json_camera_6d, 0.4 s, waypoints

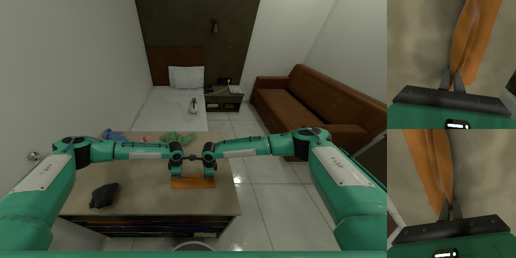R 79 275 743, 0 81 59, 0 -59 81, 8. L -88 272 748, 0 80 60, 0 60 -80, 11. Base. Head 0 42. Camera 1520, 0 -74 -67
{"right": {"position": [0.079, 0.275, 0.743], "rotation": [-1.000, -0.001, 0.003, 0.003, -0.592, 0.806], "gripper": 0.008}, "left": {"position": [-0.088, 0.272, 0.748], "rotation": [1.000, -0.001, -0.005, -0.003, 0.597, -0.802], "gripper": 0.011}, "base": [0.000, 0.000, 0.000], "head": [0.000, 0.735]}

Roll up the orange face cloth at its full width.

{"right": {"position": [0.080, 0.277, 0.744], "rotation": [-1.000, 0.000, 0.004, 0.003, -0.592, 0.806], "gripper": 0.012}, "left": {"position": [-0.089, 0.273, 0.748], "rotation": [1.000, -0.001, -0.005, -0.003, 0.596, -0.803], "gripper": 0.026}, "base": [0.000, 0.000, 0.000], "head": [0.000, 0.736]}
